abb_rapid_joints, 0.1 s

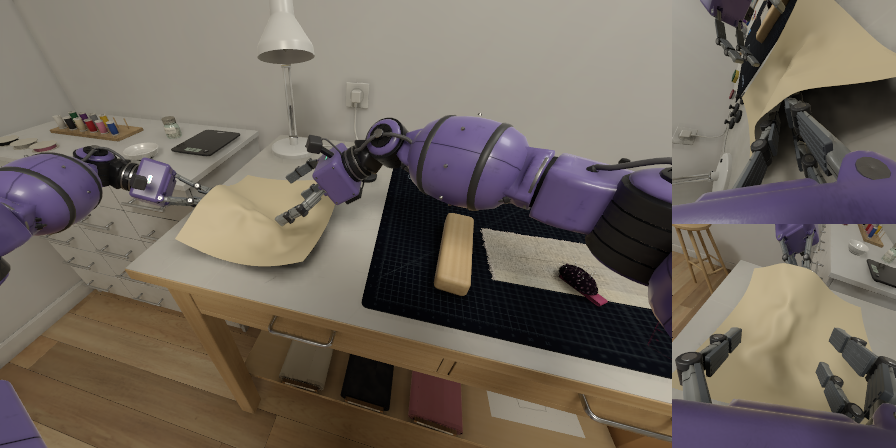R joints 113 35 -77 72 -54 44 -52, 646 249 92, -5 80 -60, 100 9 3, 113. L joints 62 77 -29 45 -33 87 -141, 652 446 57, 32 -85 -41, -76 2 -65, 14. Torso joints 393. Camera 197 23 428, 75 21 -63, 26 -96 0
T_ROB_R: MoveAbsJ [112.8,35.2,-76.6,71.8,-53.8,44.4,-52.1], vmax, fine, tool0;
T_ROB_R: g_MoveTo 113.4;
T_ROB_L: MoveAbsJ [62.3,77.2,-29.3,44.6,-32.7,87.5,-141.3], vmax, fine, tool0;
T_ROB_L: g_MoveTo 14.0;
Set_torso [392.6];

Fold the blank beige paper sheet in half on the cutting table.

T_ROB_R: MoveAbsJ [111.6,34.3,-76.0,72.1,-56.5,44.1,-59.0], vmax, fine, tool0;
T_ROB_R: g_MoveTo 128.0;
T_ROB_L: MoveAbsJ [62.3,77.2,-29.4,44.5,-32.8,87.5,-141.3], vmax, fine, tool0;
